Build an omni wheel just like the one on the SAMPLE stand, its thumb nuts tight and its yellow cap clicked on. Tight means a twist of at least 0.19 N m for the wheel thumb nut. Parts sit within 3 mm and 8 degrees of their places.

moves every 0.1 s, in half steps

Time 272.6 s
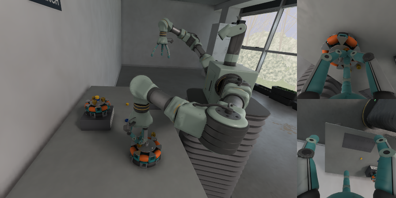C524 R527536566500600500480500402142t500418647i571541647m429541647e593504573 L494602367500600500401500510000t500510646i506497644m493498644e544547316

L505502502500652500500
L507502501499652498500i499500499m502500499
L507502501499652498500t500498499i499500500m501499500
L507502501499652498500
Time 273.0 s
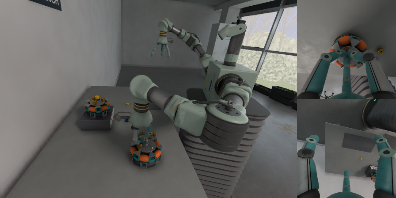C524 R527537566500600500480500402142t500418647i571541647m429541647e593504573 L494602367499600500445500584001t500510646i507496645m493497644e544545316

L506502499499652498500
L505502497500652500500
L505502497500652500500e499482503
L505502497500652500500
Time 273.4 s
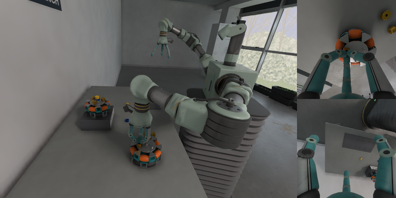C524 R527537566500600500480500402142t500418647i571541647m429541647e593504573 L495602367499600500530500595001t500510646i507496645m493497645e544543316

L505502496499652498500i499500500
L505502496499652498500
L503502496499652498500t500498499
L503502496500644500500
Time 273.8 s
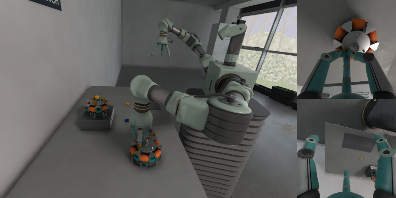C524 R527537566500600500480500402142t500418647i571541647m429541647e593504573 L495602367500600500593500537001t500511646i507496645m493497645e544541317

L503502496500602500500m501499500
L503502496500554500500
hold
hold
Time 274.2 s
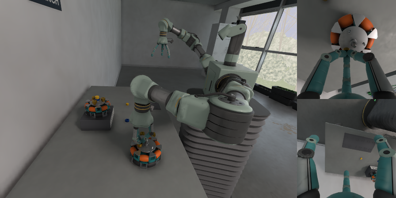C524 R527537566500600500480500402142t500418647i571541647m429541647e593504573 L495602367500600500600500504001t500511646i507496645m493497645e545540317

hold
L501494497
L501486497500494500500
L501486497500454500500
L502488499500406500500t500501501i503499502m497498502
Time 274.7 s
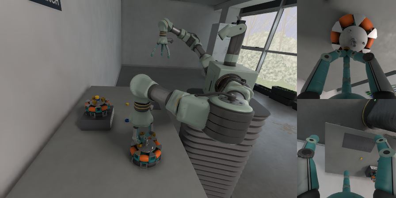C524 R527536566500600500480500402142t500418647i571541647m429541647e593504573 L495600367500600500599500511001t500509645i507496645m493496645e545540317

L502496499500368500500i503499501
L503496501500376500500
L502498499500420500500
hold
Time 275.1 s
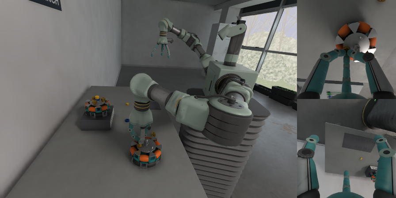C524 R527536566500600500480500402142t500418647i571541647m429541647e593504573 L495600367500600500574500568006t500511647i510495646m490495647e544541317

hold
hold
Lt500502500i501499500m499499500
L503496501t500508500i507496500m493496500
hold
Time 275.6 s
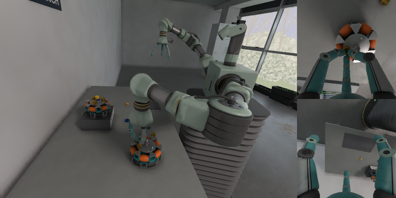C524 R527536566500600500480500402142t500418647i571541647m429541647e593504573 L495600367500600500568500573010t500513647i511494646m489494647e544542316

hold
hold
hold
hold
L504498500t500496500i497501500m504502500
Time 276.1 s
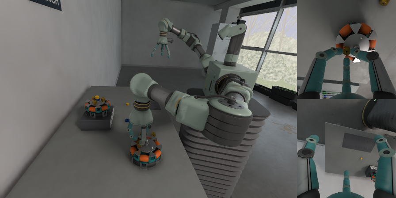C524 R527536566500600500480500402142t500418647i571541647m429541647e593504573 L495600367500600500568500573022t500519647i517491646m483491647e544542317

L504498500498492501500t500495500i496502500m505503500
L504500500498454501500t500495500
L503498501500410500500t500495500i496502500m505503500
L503498501500376500500t500498500i498501500m501501499
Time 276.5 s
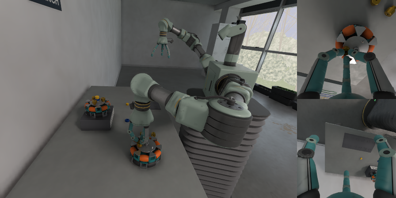C524 R527536566500600500480500402142t500418647i571541647m429541647e593504573 L495600367500600500542500591010t500512647i512493646m489494647e544542317

L500496500500364500500t500494498i493504497m508505496
L502498499500360500500t500499500i498501500m501500500
L502498499501360502500t500496498i495503498m506503498
L503498501501360502500t500493496i491505495m509505495
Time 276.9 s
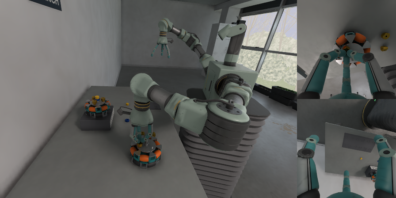C524 R527536566500600500480500402142t500418647i571541647m429541647e593504573 L495600367500600500461500592001t500509645i508495645m493496645e544544317

L503498501500362500500t500501501i501500501m498499501
L503498501500362500500
L502498499500362500500
L502498499500360500500i501499501
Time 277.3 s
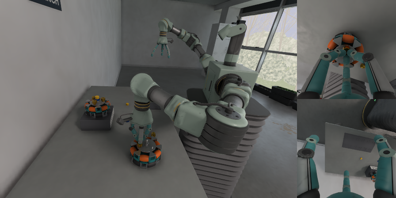C524 R527536566500600500480500402142t500418647i571541647m429541647e593504573 L495600367500600500406500535005t500511647i509495646m491495646e544547317

L502498499500360500500e495504504
L502498499500360500500
L503496501498360501500
L503496501500360500500
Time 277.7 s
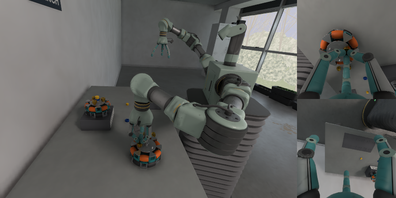C524 R527536566500600500480500402142t500418647i571541647m429541647e593504573 L495600367500600500411500454006t500511647i509495647m491495647e544548317

L503498501500362500500
L502498499500362500500
L502498499500362500500
L502498499500360500500
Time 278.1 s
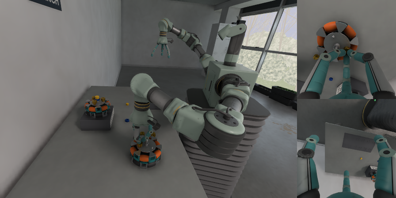C524 R527536566500600500480500402142t500418647i571541647m429541647e593504573 L495600367500600500474500404006t500511647i509495647m490495647e543550317

L503498501500360500500
L503498501500360500500
L503498501500362500500
L502500499498362501500
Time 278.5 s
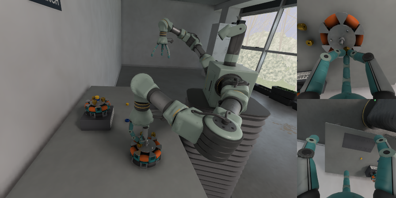C524 R527536566500600500480500402142t500418647i571541647m429541647e593504573 L495600367500600500553500415006t500511647i509495647m490495647e543553317

L502504499498368501500
L502510499500406500500
L503512501501458502500
L503510501500534500500
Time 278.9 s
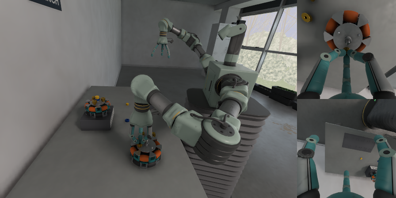C524 R527536566500600500480500402142t500418647i571541647m429541647e593504573 L495601367500600500587500451005t500511647i509495646m490495646e543556317

L504508498500594500500
L502508499499634498500
L502508499499648498500i501499501
L502508499499652498500t500500499m500498501
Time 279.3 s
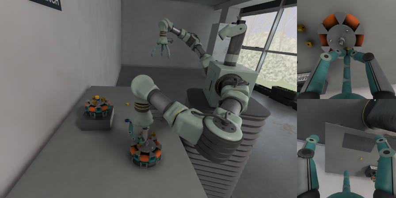C524 R528536566500600500480500402142t500418647i571541647m429541647e593504573 L495601367500600500532500405005t500512647i509496646m490496646e543554317

L502508499499652498500i502498501
L502508499499652498500
L504508498500652500500m500496501
L504508498500652500500i502498502m500496502e499482498
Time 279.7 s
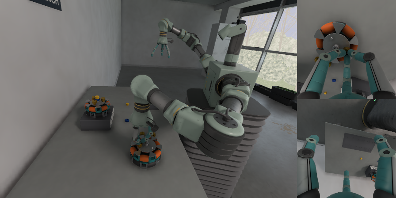C524 R527537566500600500480500402142t500418647i571541647m429541647e592504573 L495601367499600500447500415006t500512647i509495646m491497646e543552317

L504508498499652498500i502498502m500495502
L504508498499652498500t500498499
L504508498499652498500i502498502m499494502
L504508498500654500500t500498500i502498502
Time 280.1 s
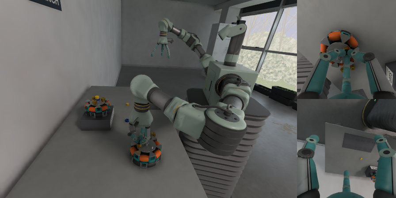C524 R528537566500600500480500402142t500418647i571541647m429541647e593504573 L495601367500600500401500488005t500511646i509494646m492495646e544548317

L504508498500654500500
L504508498500652500500m498495502
L505508497499652498500i502499502
L505508497499652498500
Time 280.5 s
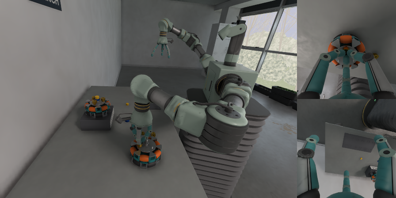C524 R528537566500600500480500402142t500418647i571541647m429541647e593504573 L495601367500600500428500569005t500510647i509493647m492494646e544547317

L504508498499652498500m497495502
L504510498499652498500t500501500
L504510498499652498500t500501500i503500502m497496502
L504510498501652497500i503501502e502484499
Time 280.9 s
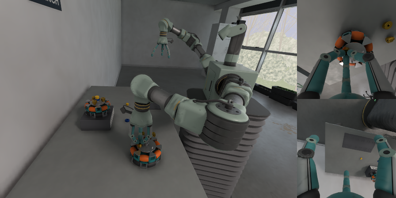C524 R528536566500600500480500402142t500418647i571541647m429541647e593504573 L495601368499600499508501600006t500511647i509493647m491494646e544545317

L503510496501652497500
L503510496501652497500i504501502m497497502
L503510496499652498500i505501502
L504510498500652500500i505501502
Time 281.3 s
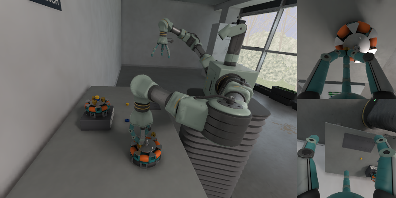C524 R528536566500600500480500402142t500418647i571541647m429541647e592504573 L495601367500600500576501566006t500511647i508494647m490494647e544542317

L504510498500644500500i505501502
L504508498501604497500i506501502
hold
L504508498499520498500i507501502
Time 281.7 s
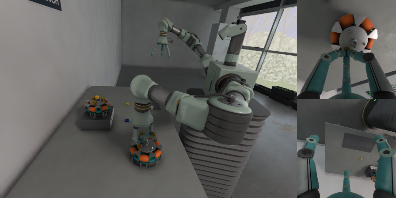C524 R527536566500600500480500402142t500418647i571541647m429541647e592504573 L495601367500600500600500505005t500511647i508494646m490495646e544541317

hold
Li507501502
Li507501502
L504498498
L502490499502492499500i507501502
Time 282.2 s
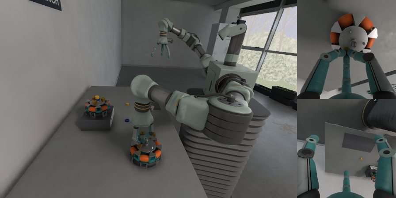C524 R528536566500600500480500402142t500418647i571541647m429541647e593504573 L495601367499600499600501504006t500511647i510495646m491494646e544541317

L502488499502452499500
L502490499502404499500i502499501
L504494498500368500500i496499499m501502499
L502496499500356500500i495499499m502503499
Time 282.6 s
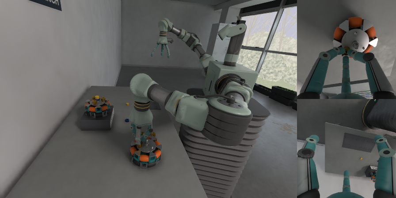C524 R527536566500600500480500402142t500418647i571541647m429541647e593504573 L495600367500600500589500546011t500511647i514495648m488491648e544541317

L503498501500352500500m502503498
L503498501501352502500
L502498499500350500500
L504498498500350500500e498506501
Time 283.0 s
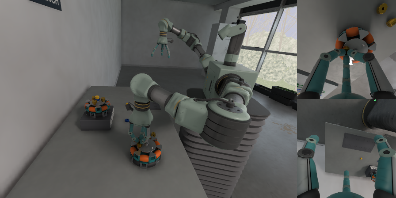C524 R527536566500600500480500402142t500418647i571541647m429541647e593504573 L495600367500600500521500598007t500511647i510495647m490494646e544544316

L502498499500350500500
L503496501498352501500
L503496501498352501500
L503498501500352500500
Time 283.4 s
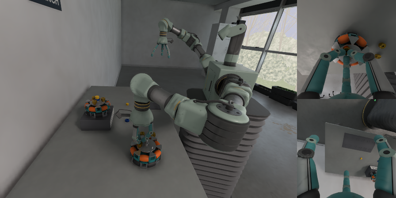C524 R527536566500600500480500402142t500418647i571541647m429541647e593504573 L495600367500600500437501578007t500511647i510495647m491494646e544545317

L503498501501350502500
L502498499501350502500
L502498499500350500500
L502498499500352500500
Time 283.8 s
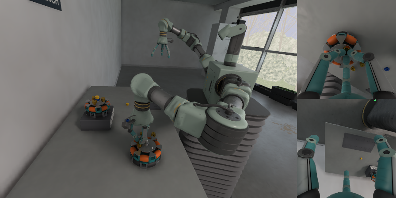C524 R527536566500600500480500402142t500418647i571541647m429541647e593504573 L495600367500600500400500501007t500511647i510495647m490494646e544548316

L502498499500352500500
L503498501500352500500
L503498501500350500500e495508503
L503498501500350500500
